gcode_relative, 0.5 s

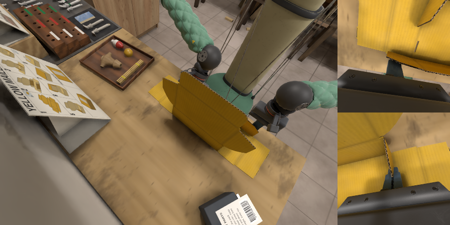R 708 31 23, 57 6 -82, 11 -99 0, 2. L 576 305 26, 17 2 -98, 11 -99 0, 0. Base. Camera 1007 244 612, -33 -32 -89, -76 65 5

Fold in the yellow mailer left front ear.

T1 G91 G1 X0.3 Y0.7 Z-0.3 A0.0 B0.0 C0.0 S0.0
T2 G91 G1 X60.1 Y-54.2 Z-0.1
M100 (base) 0.0 0.1 0.1
